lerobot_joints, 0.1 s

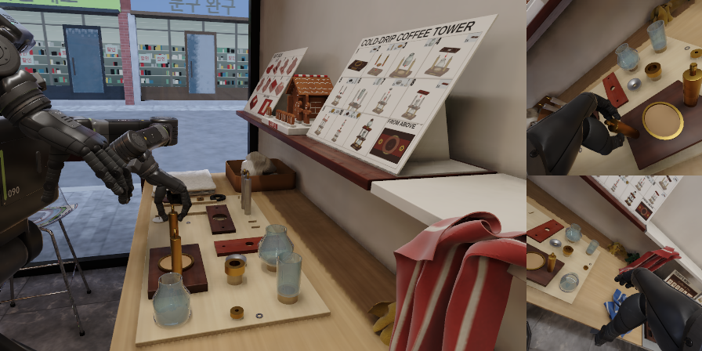R joints 112 71 -65 133 -88 93 -127, 360 -242 1095, 0 0 -100, 99 17 0, 96, tips 15 -12 123, 21 106 124, 4 106 125, -13 107 122, -28 104 102. L joints 91 43 -90 138 51 -103 108, 388 140 901, 0 -2 -100, -96 -29 1, 24, tips 15 -27 124, 24 -66 125, 6 -66 126, -10 -40 66, -22 -39 59. Torso joints 236. Base. Camera 642 -770 1281, 0 96 -27, 100 1 2
{"right_j1.pos": 112.2, "right_j2.pos": 70.6, "right_j3.pos": -65.2, "right_j4.pos": 133.0, "right_j5.pos": -87.9, "right_j6.pos": 93.5, "right_j7.pos": -126.5, "right_grip.pos": 100, "right_thumb_x.pos": 15.0, "right_thumb_y.pos": -12.0, "right_thumb_z.pos": 123.1, "right_index_x.pos": 21.1, "right_index_y.pos": 105.7, "right_index_z.pos": 124.2, "right_middle_x.pos": 4.0, "right_middle_y.pos": 106.2, "right_middle_z.pos": 125.3, "right_ring_x.pos": -12.5, "right_ring_y.pos": 106.7, "right_ring_z.pos": 121.6, "right_little_x.pos": -28.1, "right_little_y.pos": 104.4, "right_little_z.pos": 102.2, "left_j1.pos": 91.4, "left_j2.pos": 42.7, "left_j3.pos": -89.6, "left_j4.pos": 137.8, "left_j5.pos": 51.5, "left_j6.pos": -102.8, "left_j7.pos": 108.1, "left_grip.pos": 25, "left_thumb_x.pos": 15.0, "left_thumb_y.pos": -26.9, "left_thumb_z.pos": 124.0, "left_index_x.pos": 23.7, "left_index_y.pos": -65.6, "left_index_z.pos": 125.1, "left_middle_x.pos": 5.8, "left_middle_y.pos": -65.7, "left_middle_z.pos": 125.5, "left_ring_x.pos": -9.6, "left_ring_y.pos": -40.2, "left_ring_z.pos": 66.3, "left_little_x.pos": -21.6, "left_little_y.pos": -39.3, "left_little_z.pos": 59.0, "t1.pos": 235.6, "forward.pos": 0.0, "left.pos": 0.0, "turn_left.pos": 0.0}

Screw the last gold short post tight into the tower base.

{"right_j1.pos": 112.3, "right_j2.pos": 70.5, "right_j3.pos": -65.1, "right_j4.pos": 132.9, "right_j5.pos": -87.8, "right_j6.pos": 93.5, "right_j7.pos": -126.5, "right_grip.pos": 100, "right_thumb_x.pos": 14.9, "right_thumb_y.pos": -11.9, "right_thumb_z.pos": 123.1, "right_index_x.pos": 21.1, "right_index_y.pos": 105.6, "right_index_z.pos": 124.3, "right_middle_x.pos": 3.9, "right_middle_y.pos": 106.2, "right_middle_z.pos": 125.3, "right_ring_x.pos": -12.6, "right_ring_y.pos": 106.7, "right_ring_z.pos": 121.6, "right_little_x.pos": -28.2, "right_little_y.pos": 104.3, "right_little_z.pos": 102.2, "left_j1.pos": 98.9, "left_j2.pos": 32.0, "left_j3.pos": -96.5, "left_j4.pos": 130.1, "left_j5.pos": 65.7, "left_j6.pos": -113.4, "left_j7.pos": 138.8, "left_grip.pos": 17, "left_thumb_x.pos": 14.9, "left_thumb_y.pos": -29.3, "left_thumb_z.pos": 124.0, "left_index_x.pos": 23.7, "left_index_y.pos": -61.7, "left_index_z.pos": 125.1, "left_middle_x.pos": 5.8, "left_middle_y.pos": -60.8, "left_middle_z.pos": 124.5, "left_ring_x.pos": -9.6, "left_ring_y.pos": -40.6, "left_ring_z.pos": 66.2, "left_little_x.pos": -21.5, "left_little_y.pos": -39.3, "left_little_z.pos": 59.1, "t1.pos": 235.0, "forward.pos": 0.0, "left.pos": 0.0, "turn_left.pos": 0.0}
